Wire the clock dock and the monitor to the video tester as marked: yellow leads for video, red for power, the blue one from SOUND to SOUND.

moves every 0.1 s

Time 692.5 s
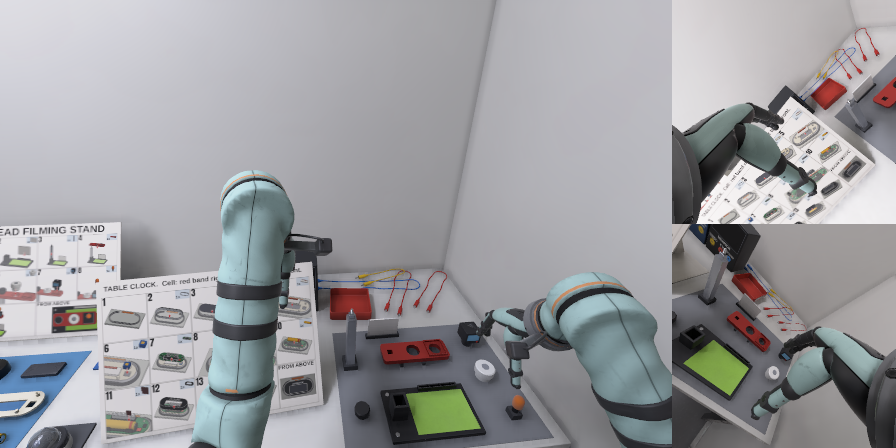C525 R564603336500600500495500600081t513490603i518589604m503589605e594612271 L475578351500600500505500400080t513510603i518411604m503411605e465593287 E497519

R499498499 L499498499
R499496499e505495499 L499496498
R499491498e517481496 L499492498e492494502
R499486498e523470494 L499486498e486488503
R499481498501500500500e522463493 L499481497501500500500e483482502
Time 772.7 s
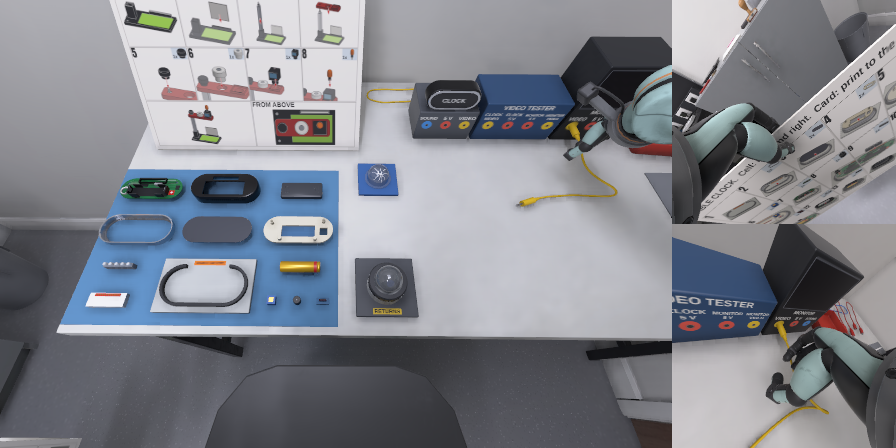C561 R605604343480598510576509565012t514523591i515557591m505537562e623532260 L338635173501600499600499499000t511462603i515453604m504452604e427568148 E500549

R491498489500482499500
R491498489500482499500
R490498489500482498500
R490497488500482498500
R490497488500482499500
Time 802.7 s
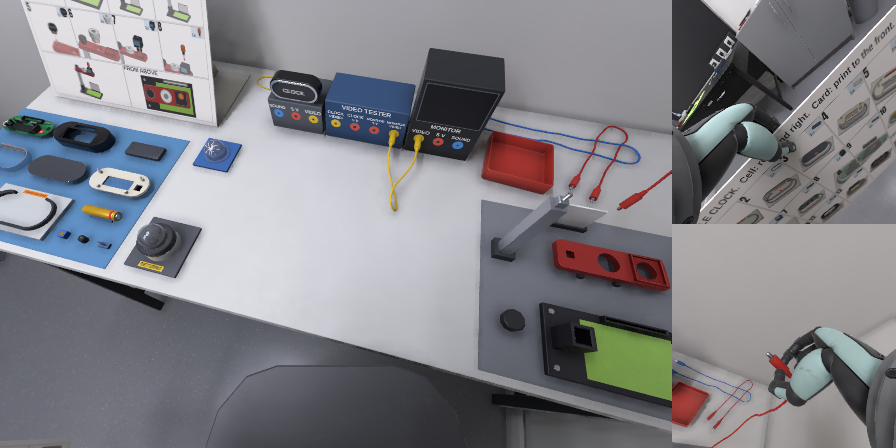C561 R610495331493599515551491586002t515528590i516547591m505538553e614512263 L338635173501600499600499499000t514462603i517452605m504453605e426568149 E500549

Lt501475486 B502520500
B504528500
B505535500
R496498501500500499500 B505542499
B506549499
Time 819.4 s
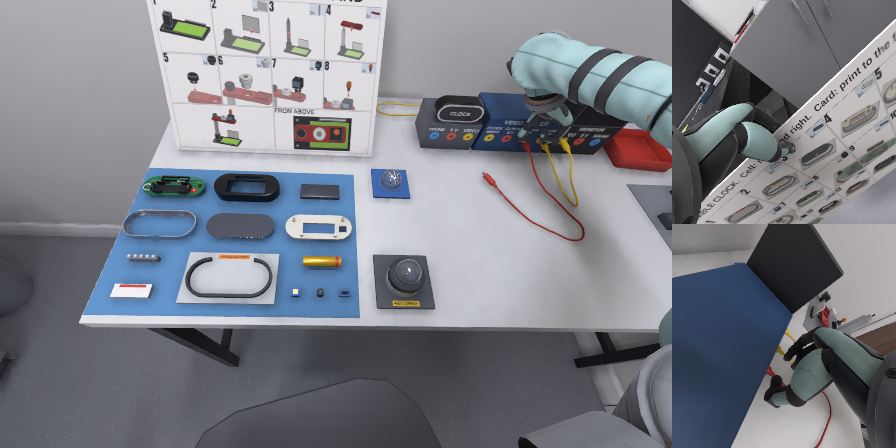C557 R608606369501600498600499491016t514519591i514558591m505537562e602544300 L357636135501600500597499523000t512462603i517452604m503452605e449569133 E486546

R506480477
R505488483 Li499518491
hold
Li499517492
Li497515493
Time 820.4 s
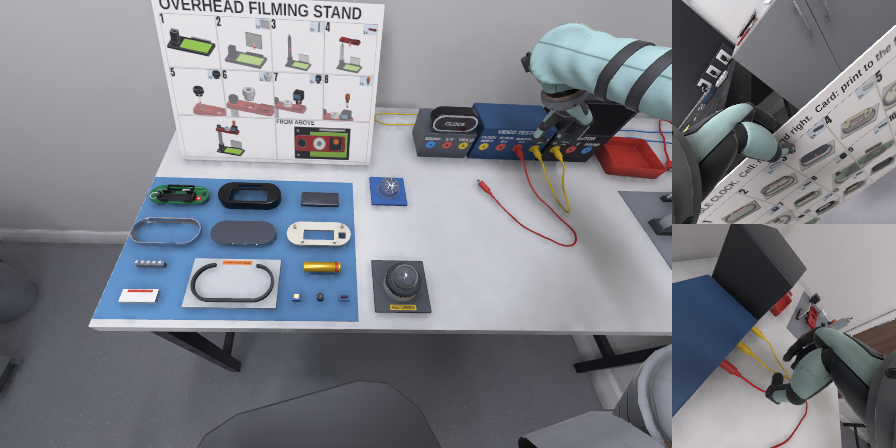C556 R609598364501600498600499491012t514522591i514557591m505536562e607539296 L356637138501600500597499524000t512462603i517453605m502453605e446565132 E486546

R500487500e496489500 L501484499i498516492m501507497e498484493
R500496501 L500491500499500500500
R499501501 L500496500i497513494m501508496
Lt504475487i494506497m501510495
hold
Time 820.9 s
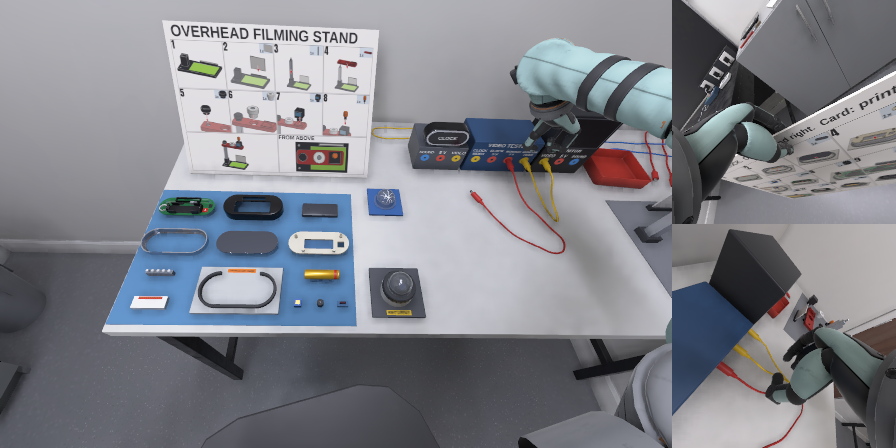C555 R608601368501600498600499491012t514522591i514557591m505536562e604544300 L356639141501600500597499524000t509462603i519455604m502449606e445568134 E486546

Lt509476487i498513493m502514493
B500499500
Lt508478488i499518491m502512494 B497491500
Lt507477488i500520490 B491478501
R505500499 B486465502
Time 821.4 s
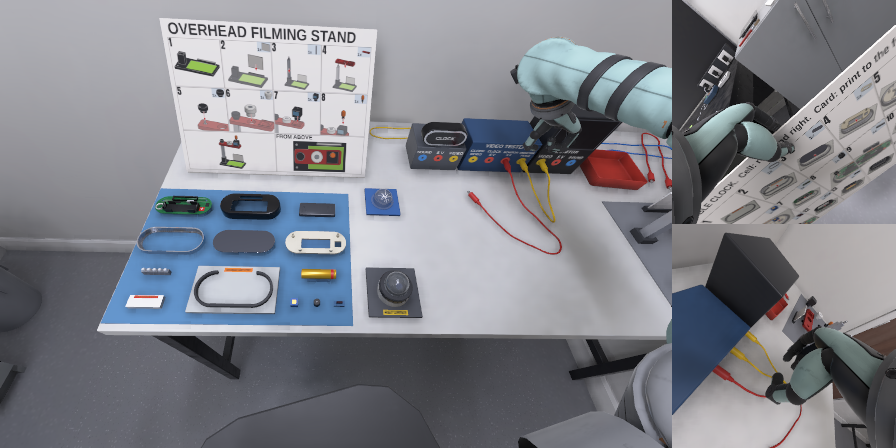C555 R609600368502600498600498491012t514522591i514557591m505536562e607544299 L357640141502600500597498524000t512462603i517452604m502452605e448567134 E486546

B483457502
Lt505475486i498516492m501508496 B483457502
Lt505474486i497514493 B486464501
Li499516493 B491477501
Li502519490
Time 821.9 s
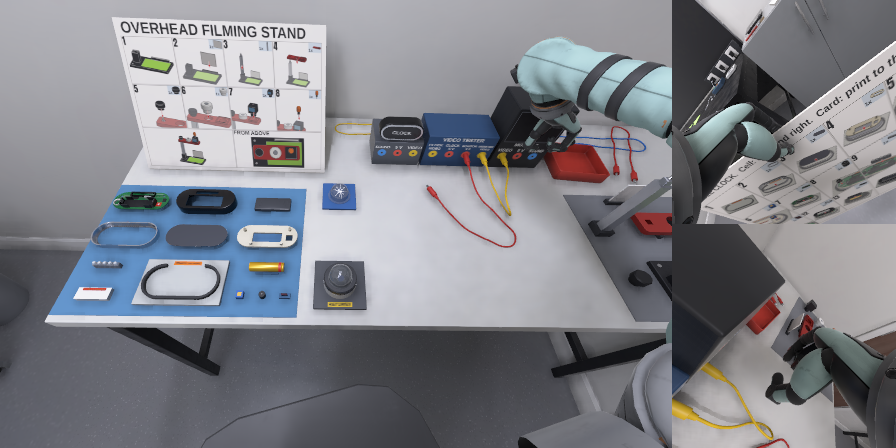C555 R606602368500600498600500491012t514522591i514557591m505536562e601544300 L354637141500600500597500524000t510462604i514452604m501452605e442568134 E486546

hold
Lt507476487i502521489
Li500520490
Li499518491
hold
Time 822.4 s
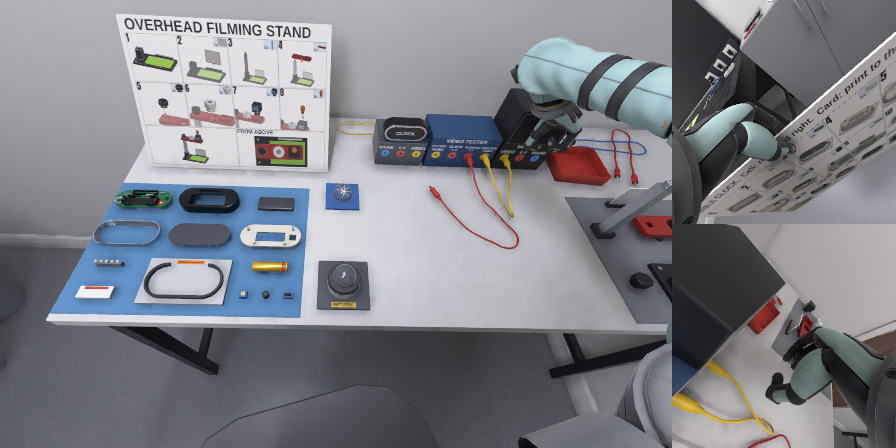C555 R608601368501600498600499491012t514522591i514557591m505536562e605544300 L356639141501600500597499524000t512462604i518453604m502452605e446568134 E486546

hold
Lt505475486i498516492
hold
hold
R499500499500499500500
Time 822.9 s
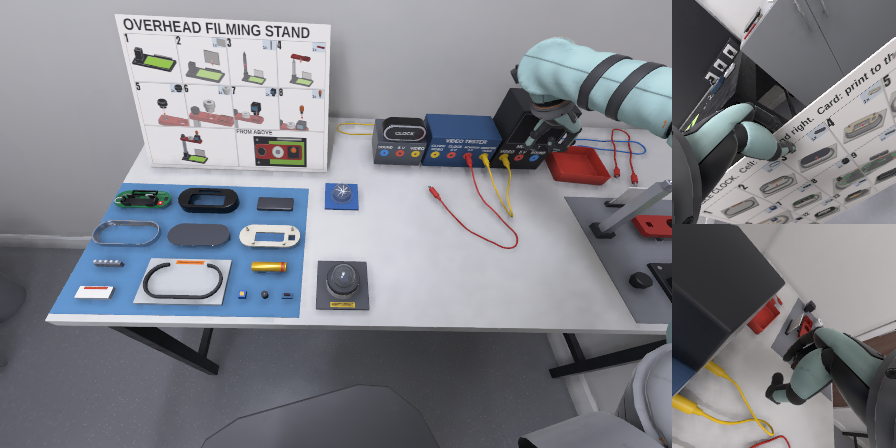C555 R608601368501600498600499491012t514522591i514557591m505536562e605544300 L356639141502600500597499524000t512462604i519453605m502452605e446567134 E486546

R489507500500495499500
R469519501499488498500e496519505
R447532500500481497500e493536506
R431539496503476499500e492548502
R425537489507475502500e493554496
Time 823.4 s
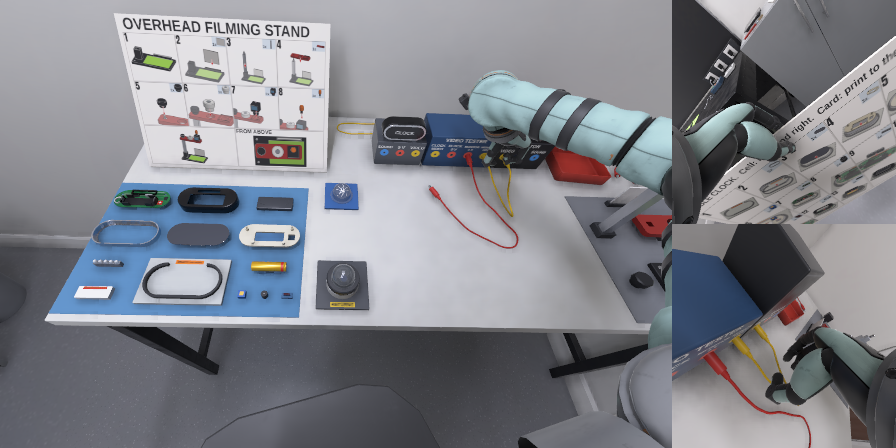C555 R586614368505600500598496519012t514523591i514557591m505536562e602558302 L356639141501600500597499524000t513462604i519453605m502452605e445567134 E486546

R431528482511479506500e495557489
R446516481513486508500e497552483
R464506484512492508500e498540482
R481501489508496505500e499525487
R493499495e500511494
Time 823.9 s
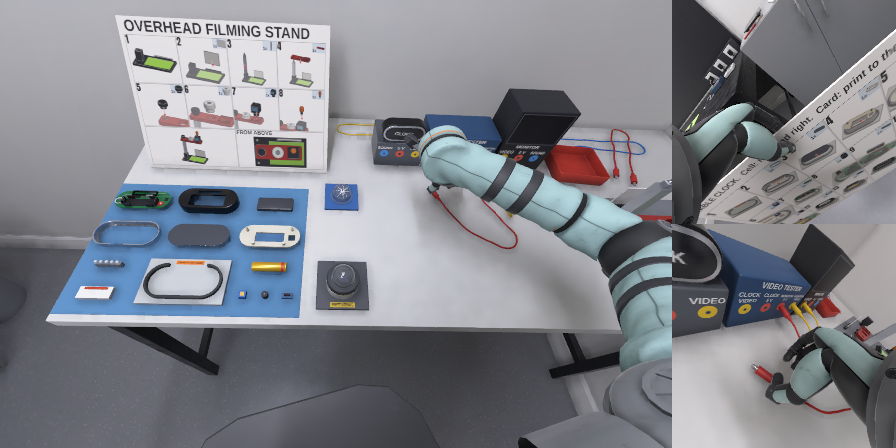C555 R561623361492598518591499541012t514523591i514557591m505536562e600581295 L356639141501600500597499524000t513462604i519453605m502452605e445568134 E486546

R499499499501500501500
hold
hold
hold
Li498518491m502510495
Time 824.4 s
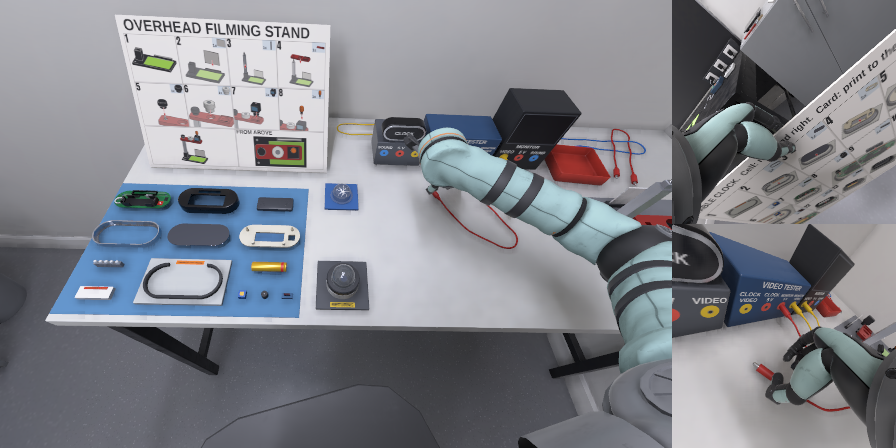C555 R560623360491598520591500541012t514523591i514557591m505536562e600582294 L356639141501600500597499524000t513462604i519453605m502452605e445568134 E486546

hold
hold
hold
R499506501500501500500
R498513503500502500500
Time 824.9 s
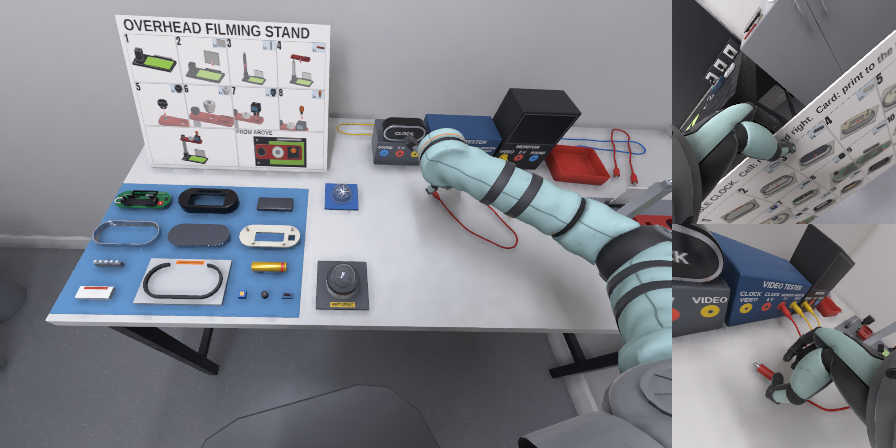C555 R560624361491598520591500540012t514523591i514557591m505536562e599583295 L356639141501600500597499524000t513462604i517452605m503452605e445568134 E486546

R499514503500502500500
R499512501
R500509500
R500507499
hold
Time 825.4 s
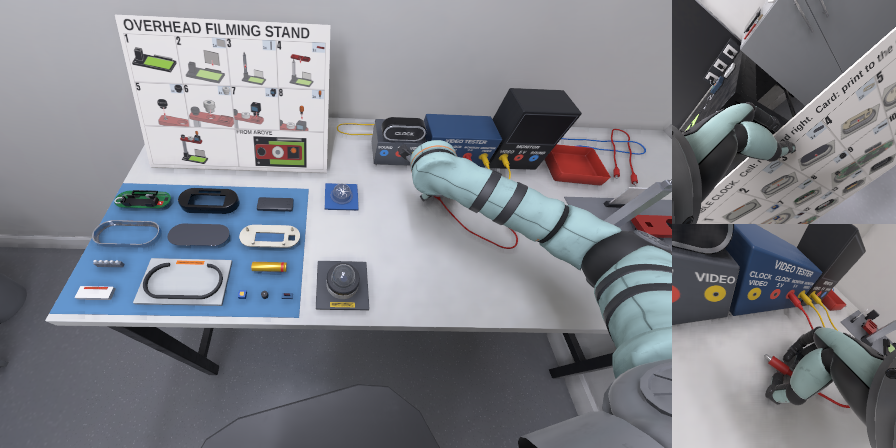C555 R559631361492598520592500539012t514523591i514557591m505536562e597586294 L356639141501600500597499524000t513462604i517452605m503452605e445568134 E486546

R501500500
hold
hold
R500500499
R500502499t500500499
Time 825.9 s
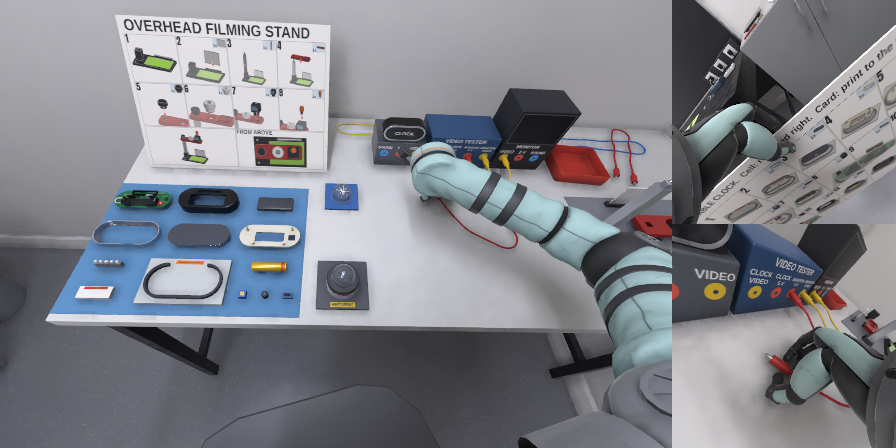C555 R559631361492598520592500539011t515523590i514557591m505536562e597586294 L356639141501600500597499524000t513462604i517452605m503452605e445568134 E486546

hold
Rt499498500
Rt500501500i501496499m500500499
Rt500504499i501494498m500500497
Rt500505499i501494498
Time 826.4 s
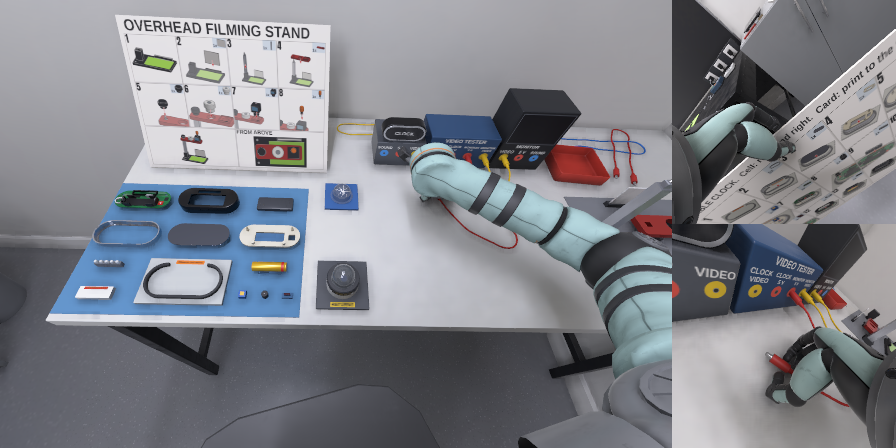C555 R559632361492598520592500539009t515524589i515554590m505536561e597586294 L356639141501600500597499524000t513462604i517452605m503452605e446568134 E486546

R501500500t500505499i500495499m500500497
Rt500504500i500497500m500500497
Rt500503500i500497500
Rt500503500i500497500m500500497
R500499500t500504499i500496499
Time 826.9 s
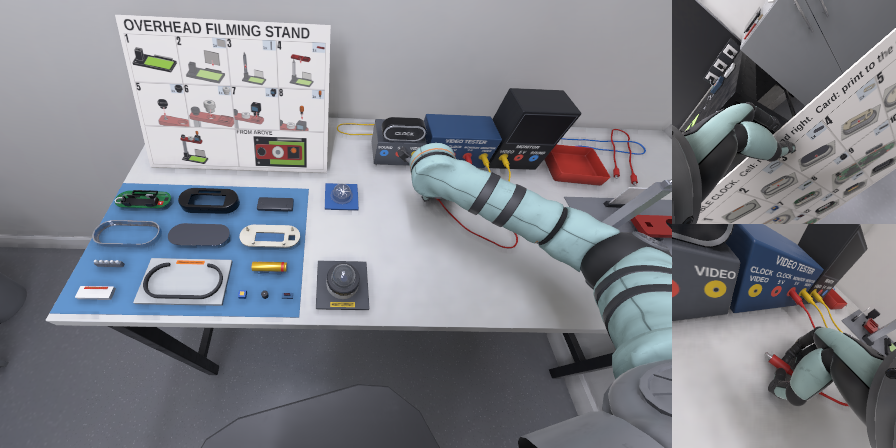C555 R559632361492598520592500539002t515528589i515549590m505536557e597586294 L356639141501600500597499524000t513462604i517452605m503452605e446568134 E486546

Rm500500498
Rt500504499i501495499m500500498
R501498500t500502500i500497500
R501494500500500501500i500498500m500501499
R501488499499501501500t500501500
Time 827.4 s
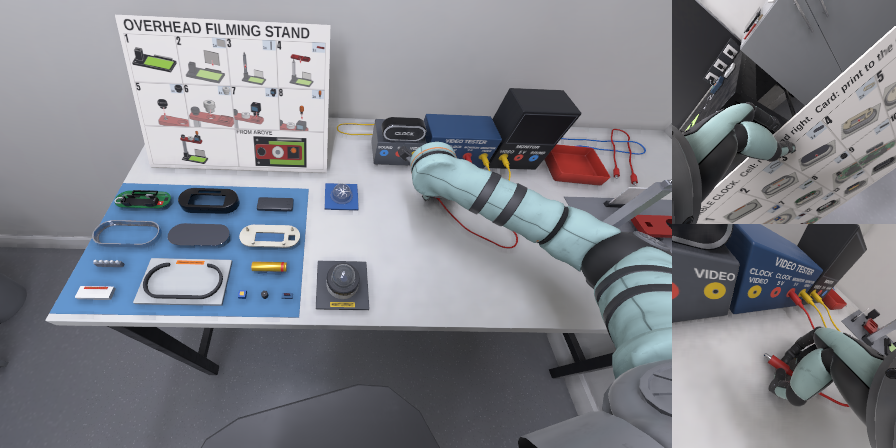C555 R559631361491598520592500539002t515528589i515549591m505537554e598586294 L356639141501600500597499524000t513462604i517452605m503452605e445568134 E486546

R501483499499502502500m500501501
R502480500499502503500m500500502
R509477501498504504500t500503500
R519476502497505506500
R533480504497507508500
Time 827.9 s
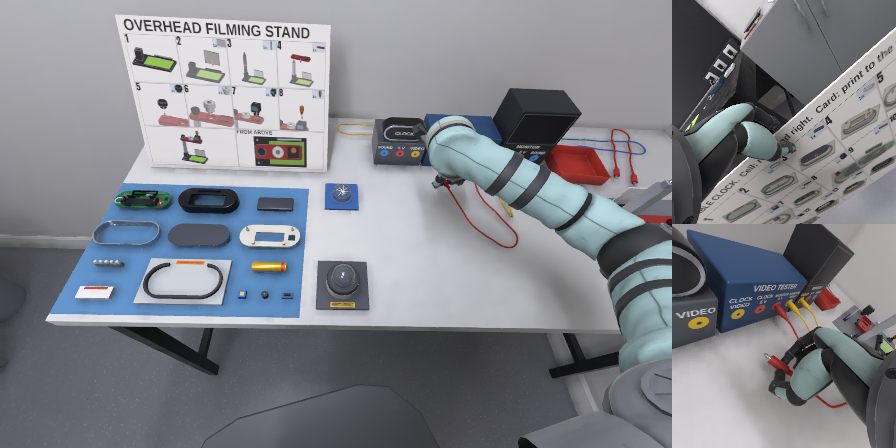C555 R563620362486597518594508533002t515528590i515549591m505537555e601580294 L356639141501600500597499524000t513462604i517452605m503452605e446568134 E486546

R543485506497508509500
R548491506497508510500
R550496505497509510500
R551499506498509510500
R550501507499508510500
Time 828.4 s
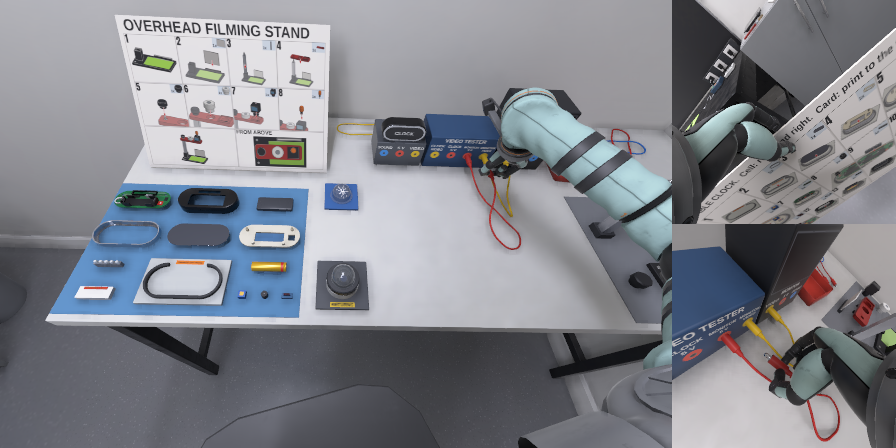C555 R588617365470594516595527517002t515528590i515549591m505537555e611573287 L356639141501600500597499524000t513462604i517452605m503452605e445568134 E486546

R549502507499509510500t501503498i501496498
R546503508499509510500t501504498
R538506512500508509500i501495498m500500499
R529509516500507507500t500505498m500500498
R516511517500505505500i501495498
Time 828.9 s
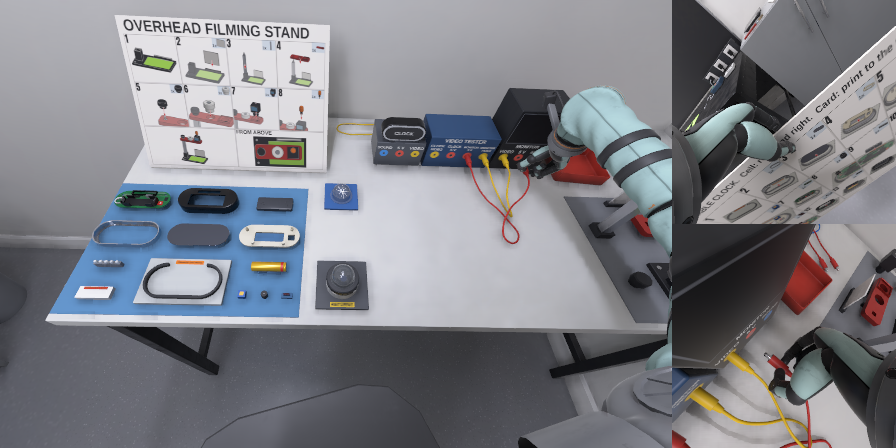C555 R609619371456588519590544503002t515529590i516548591m505537555e611573287 L356639141501600500597499524000t513462604i517452605m503452605e445568134 E486546

R506511514501503503500t501506497
R501506508501502501500i501494497m500501499
hold
Rt500505498i500495498
Rt500503499i500497499
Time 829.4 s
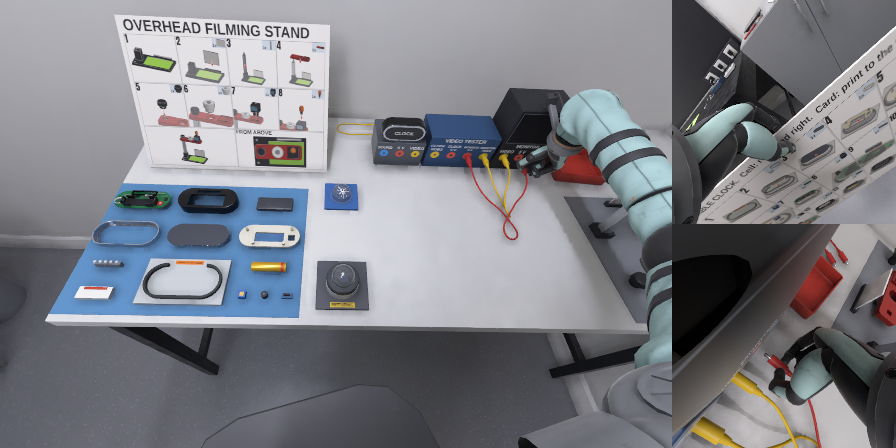C555 R612623375453586521588548499002t515529590i516548591m505538553e608574291 L356639141501600500597499524000t513462604i517452605m503452605e445568134 E486546

Ri500498499m500499501
Rm500499502
R499499499t500503499 Lt504475487
Rm500500502
R499498500
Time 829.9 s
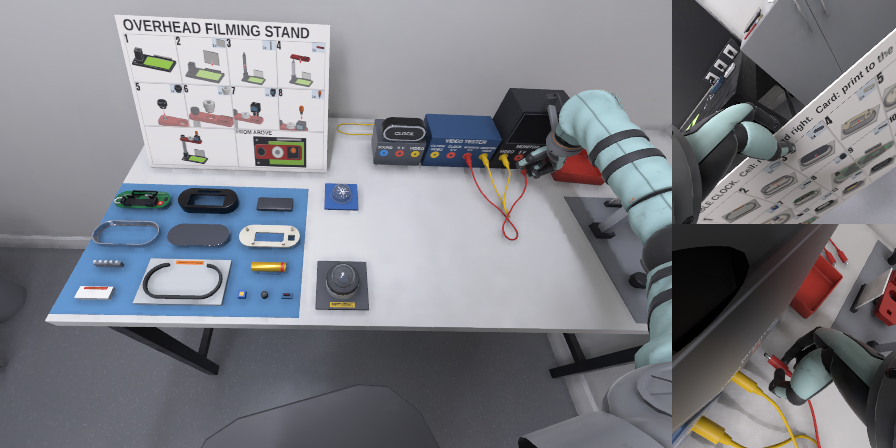C555 R612623375453586522588548499002t515529590i515549591m505537555e608574291 L356639141501600500597499524000t512462604i517452605m503452605e445568134 E486546

hold
hold
hold
R501498500498499500500
R502496502495497500500
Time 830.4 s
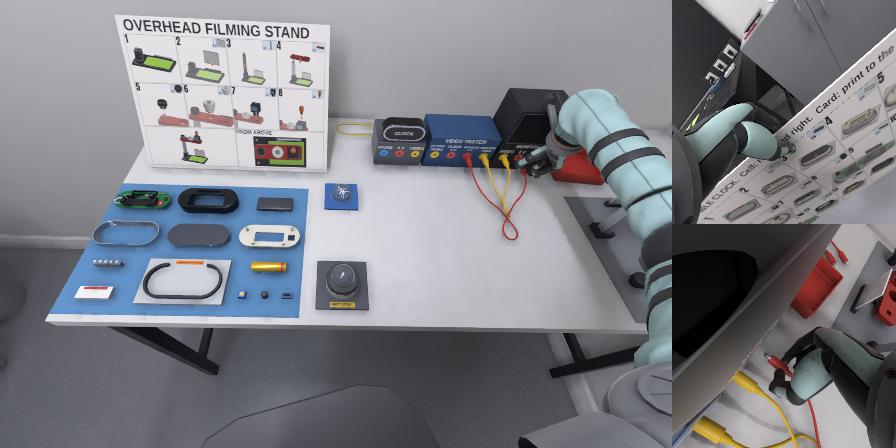C555 R612623376453586520588548499002t515529590i515549591m505537556e607574292 L356639141501600500597499524000t512462604i517452605m503452605e445568134 E486546

R501495504494496500500
R500497505
R500498505
R500498504
R500498503
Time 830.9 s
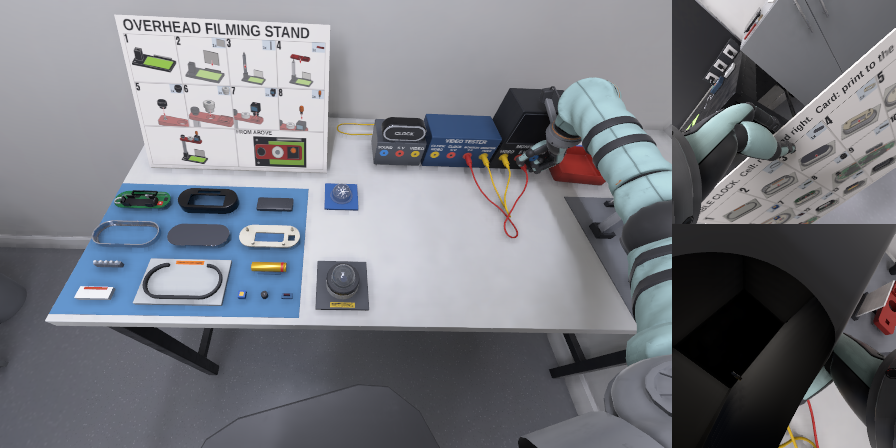C555 R612622378453587514588548500002t515529590i515549591m505537556e602572297 L356639141501600500597499524000t512462604i517452605m503452605e445568134 E486546

hold
hold
hold
R500498502t501504498i501496498
R500498505t501506497i501494497
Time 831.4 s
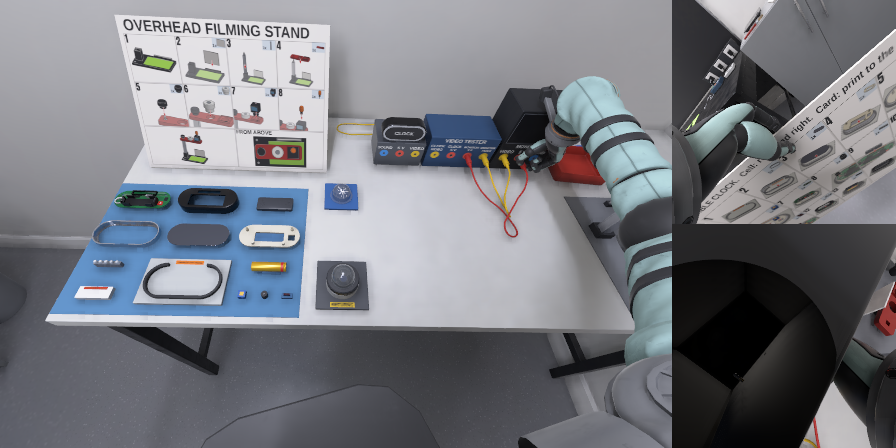C555 R612622379453587514588548500002t515529590i515549591m505537556e601572298 L356639141501600500597499524000t512462604i517452605m503452605e445568134 E486546

R500498507t501507497i501493497m500500499
R499498508t502509496i502492496m500500498
R499499508t502510496i502491495
R500500508t503511494i502489493
R499499507t503512494i502487492m500500499
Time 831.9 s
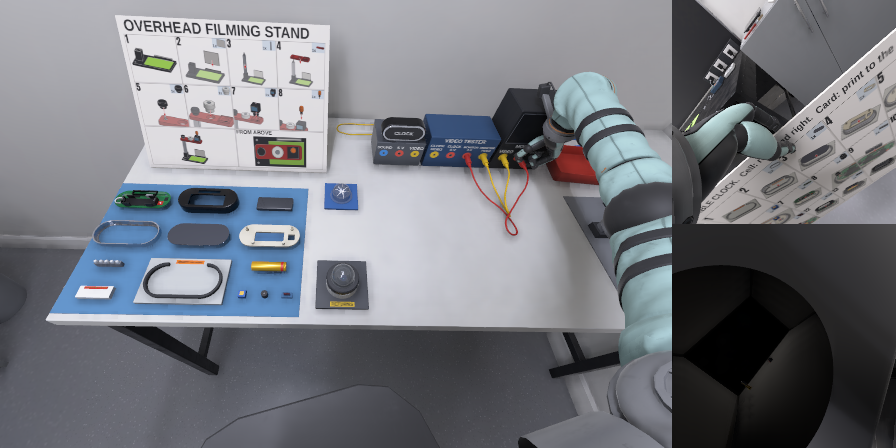C555 R613622382453587514588548500000t513530590i517548592m505537554e597570303 L356639141501600500597499524000t512462604i517452605m503452605e445568135 E486546

Rt504513493i501486491
R499498500t505514492i501486490
R499499497
R500499496
R501499495t503513494i502487492m500501499
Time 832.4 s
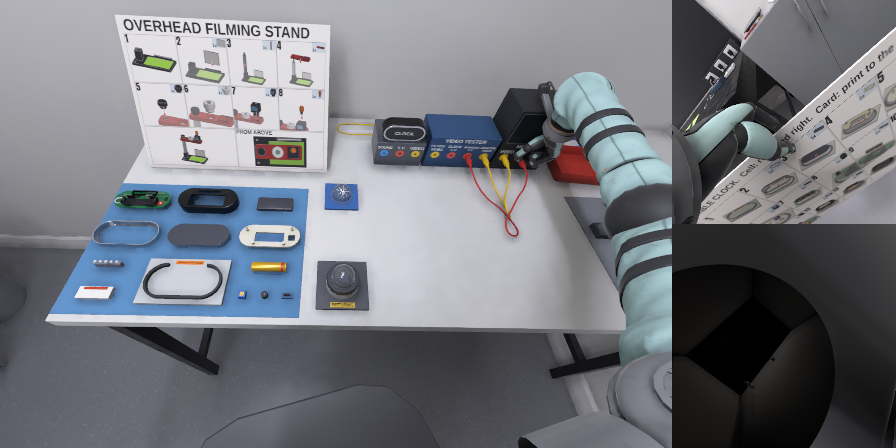C555 R612622382453587514588548500000t515530590i515548591m505537553e598571301 L356639141501600500597499524000t512462604i517452605m503452605e445568134 E486546

R501499495t502511494i502489493
Rt502513493i502488492
Rt502514492i501486490
hold
R500498498
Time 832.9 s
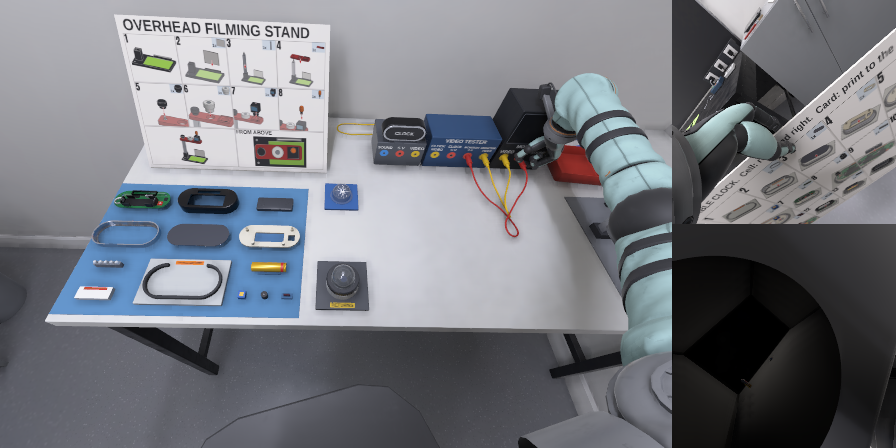C555 R613622381453587514588548500001t515530590i516548591m505538552e599571300 L356639141501600500597499524000t512462604i517452605m503452605e445567134 E486546

hold
Rt502510495i501490493
Rt501506498i500494497
Rt500502499i500498499
Rt500499500i501500500
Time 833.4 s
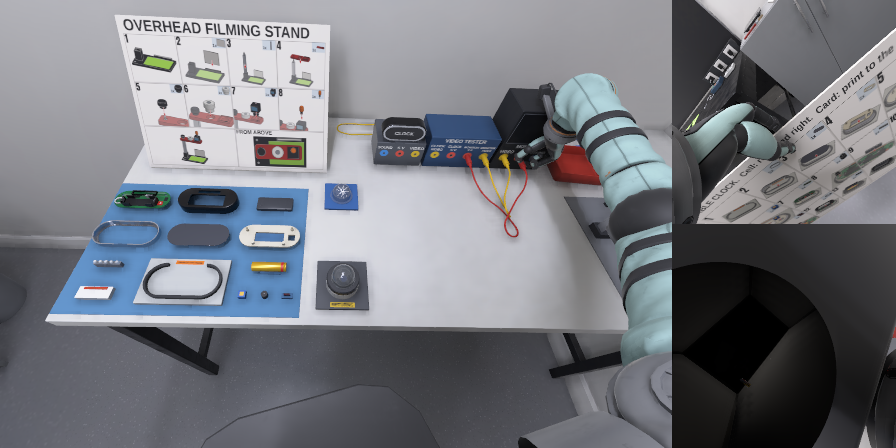C555 R613622381453587514588548500002t515529590i515548592m505538552e599571300 L356639141501600500597499524000t512462604i517452605m503452605e445568134 E486546

Ri500501500
Rt500498500i500502500
Rt500498500i500503500
Rt500496500i500504500
Rt500497500i499504500m500499504
